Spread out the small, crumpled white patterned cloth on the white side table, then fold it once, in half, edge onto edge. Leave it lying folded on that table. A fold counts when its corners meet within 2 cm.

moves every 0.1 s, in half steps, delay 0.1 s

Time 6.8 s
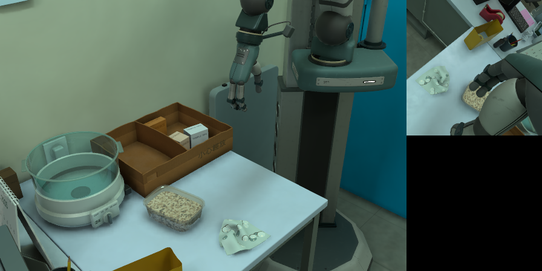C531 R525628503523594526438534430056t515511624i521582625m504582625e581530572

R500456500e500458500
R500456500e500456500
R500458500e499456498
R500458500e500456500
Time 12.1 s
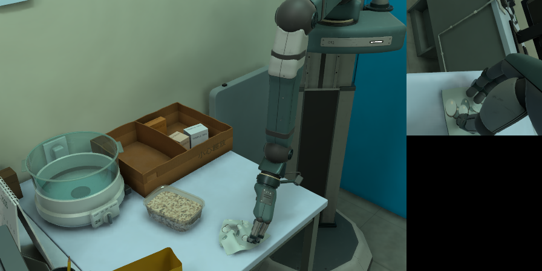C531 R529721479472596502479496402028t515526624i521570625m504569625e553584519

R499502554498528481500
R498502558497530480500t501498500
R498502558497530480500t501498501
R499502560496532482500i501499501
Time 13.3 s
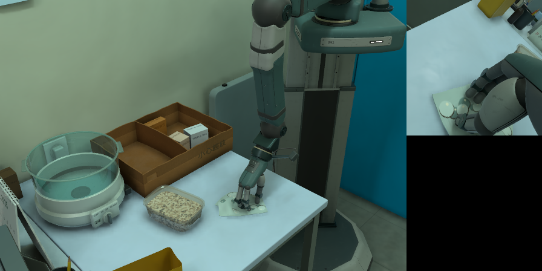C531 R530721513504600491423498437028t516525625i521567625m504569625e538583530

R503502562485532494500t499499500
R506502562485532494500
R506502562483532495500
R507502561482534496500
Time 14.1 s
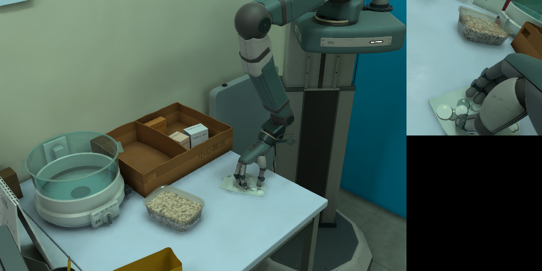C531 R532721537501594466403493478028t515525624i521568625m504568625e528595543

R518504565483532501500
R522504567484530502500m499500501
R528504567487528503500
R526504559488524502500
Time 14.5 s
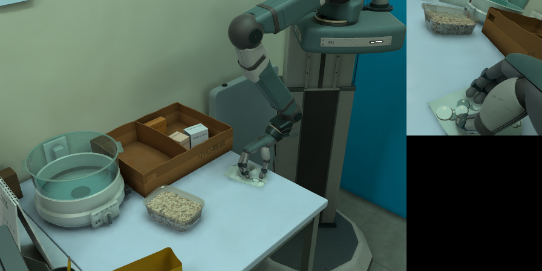C531 R536721550491589456400490500028t515525624i521568625m504569625e525605553

R520504545493520501500
R513504526
R506504511499504498500
hold
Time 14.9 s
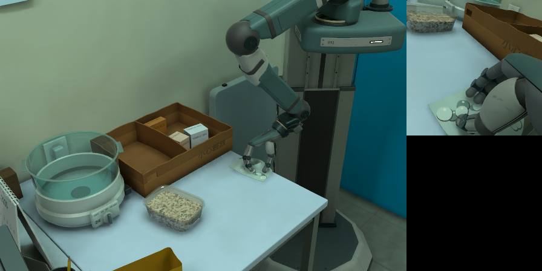C531 R539721556487587453401490509028t515525624i521568625m504569625e524610558

hold
R508504507497502500500t501500500
R513504513496506501500
R517504515496506501500
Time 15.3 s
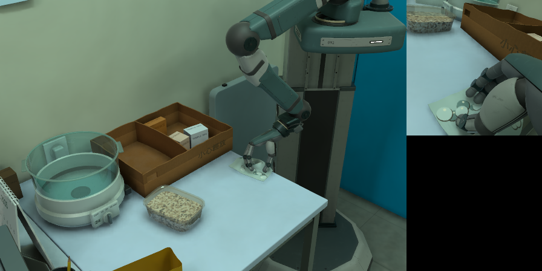C531 R540721557485587452401489511028t515525624i521568625m504569625e524612559

R516504513497506500500
R509504508497504500500
R502504503499502498500m500499500
R488504489503496498500
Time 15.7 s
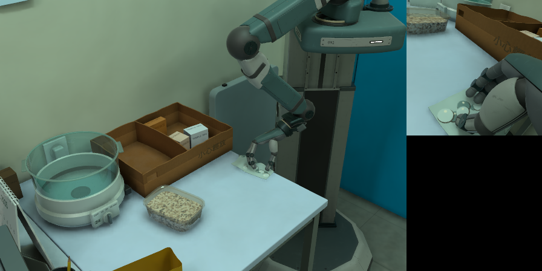C531 R541721558483585451402488514028t515525624i521568625m504569625e525614560

R475504474505492496500
R461502460508486497500t499500500
R452502452510484497500t499500500
R451502444515480496500m500503501
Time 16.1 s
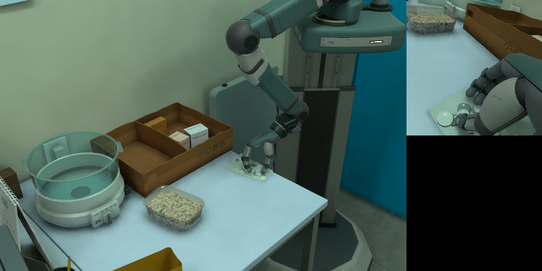C531 R535721552489588454401490505027t516525624i521568625m504566624e524606556

R457502442518476496500
R471502447520472497500t499500500m500504502
R484502451522470498500
R495502455522470498500
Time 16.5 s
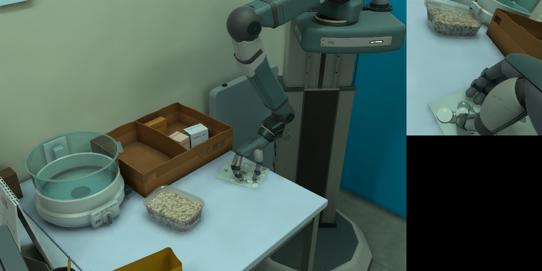C531 R529721542498594466401493485027t515526624i521568625m504567625e525595548

R501502459520470499500
R506502459518468501500m500503501
R510504461520468502500
R514504463520468502500
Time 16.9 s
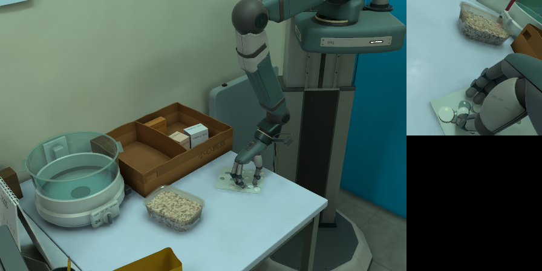C531 R530721534503598480407495463027t515526624i521568625m504568625e529589541

R517502466518468504500
R518504465517466505500
R522504467517466505500t501499500
R524502469515466506500
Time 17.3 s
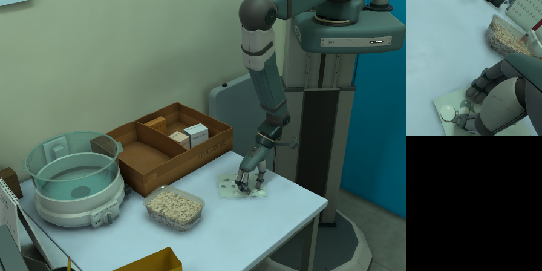C531 R533721529503600493419498442027t515526624i521568625m504569625e533585535

R525504470513466507500
R525502470512466508500
R527502473510466510500
R527502473510466513500t500499501
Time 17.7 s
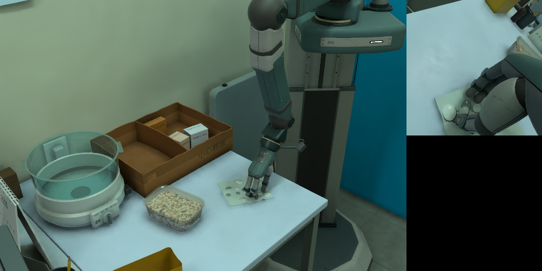C531 R538721523496600502435499424028t515525624i521568625m504570626e539584529

R529502475508466514500m500499500
R529502475507466515500
R529504475507468515500
R530504476505468516500i500501500
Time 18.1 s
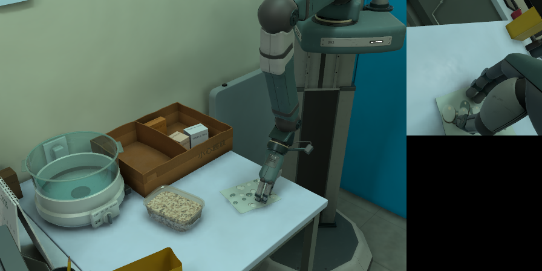C531 R543721519485599506456498410029t514524625i521568625m504569626e545584524

R530504476505468516500t502501499
R529504479504468518500
R528504480502470519500t503501500
R525502483502474516500t502501500
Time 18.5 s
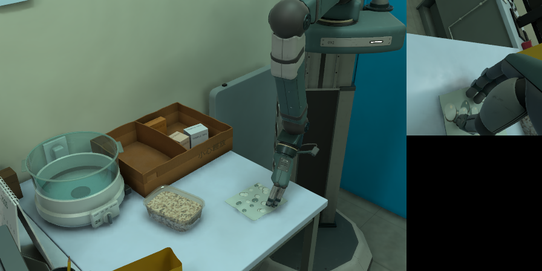C531 R548721514471596503478496403028t515525624i521568625m504569626e551586520

R520498487502480512500
R512476493501488507500
R506452498
R502460499t499500500
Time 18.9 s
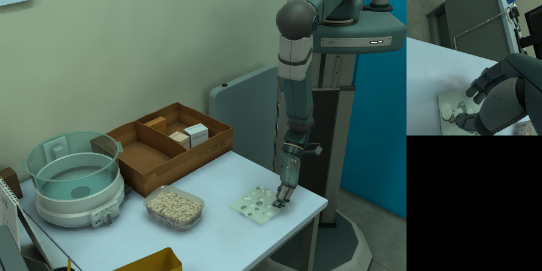C531 R550716512465594501488496401028t516526624i521569625m504569626e554583518

R500484500
hold
hold
R497470512503510490500
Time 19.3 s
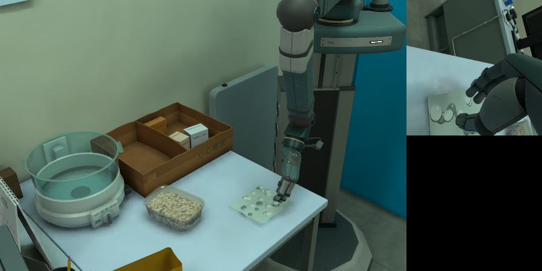C531 R550714512466594501488496401028t515526624i521569625m504569626e554580518

R495442527506520482500
R492438535508526478500
R491450537510528477500
R491458537510530477500
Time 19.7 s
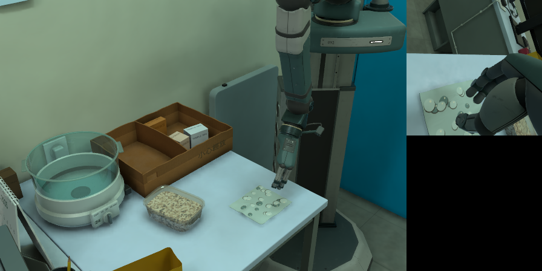C531 R549703519480597510471504404028t515526624i521569625m504569626e551565522

R493458539510532477500
R491460540510532477500
R490460539508532478500
R490462539509532480500
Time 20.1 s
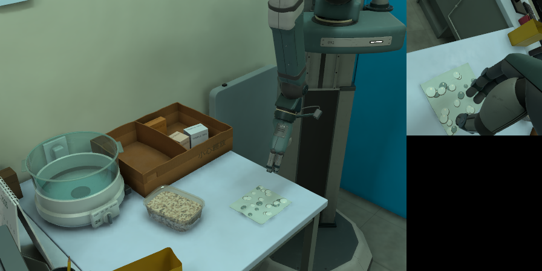C531 R549695527500598519452517414028t515526624i521569625m504569626e547552529

R491462537509532480500
R491462537509532480500
R493464536509532483500
R492472529507526487500
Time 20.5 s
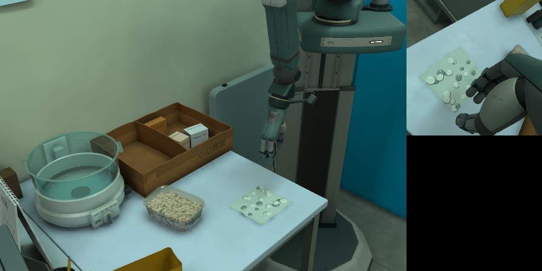C531 R548687535518596523437529429028t515526624i521569625m504569626e546541537

R495480522505520491500
R496490514503510495500
R497496505
hold
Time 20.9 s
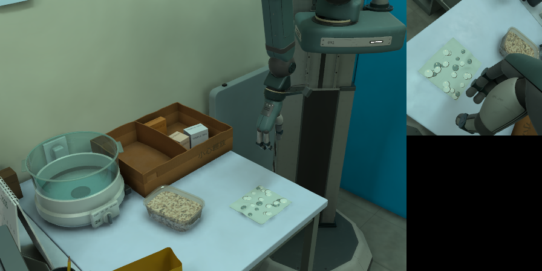C531 R548684538525594523432534435028t515526624i521569625m504569626e545537541

hold
R494518482495500504500t500496500i500504500m500503499
R485536466489502509500
R479554448482504512500t500496500i500503500m500503500
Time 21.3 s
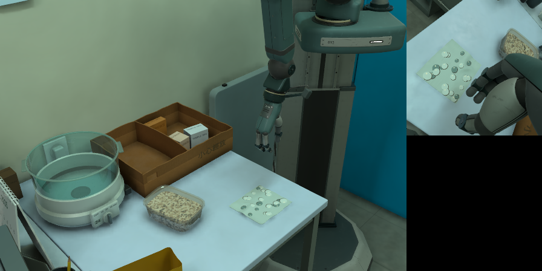C531 R546688534523595520431530434033t515523624i521572625m504571625e544541538

R476564437478504515500
R474570431476504514500
R474572431474506515500
R474572431473506514500
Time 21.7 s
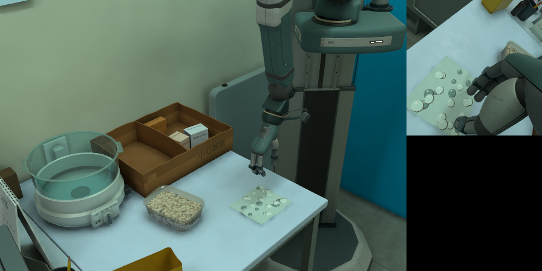C531 R540704518512599501426510434036t515521624i521572625m504572626e543559530

R475572436474506513500
R480568452479504509500
R488562472487502506500
R496552488
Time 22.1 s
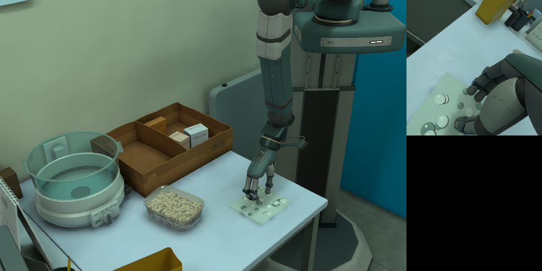C531 R536716509507599489424498435036t515521624i521572625m504572626e543577526

R499542496
R500524500
hold
hold
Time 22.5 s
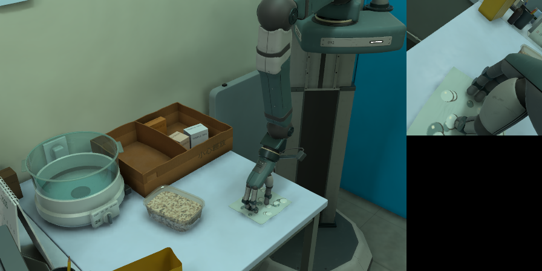C531 R536721509506599488424497435036t515521624i521572625m504572625e543583526

hold
R507502499504494502500
R516502498508486504500
R526502497511478507500
R532502495513472510500
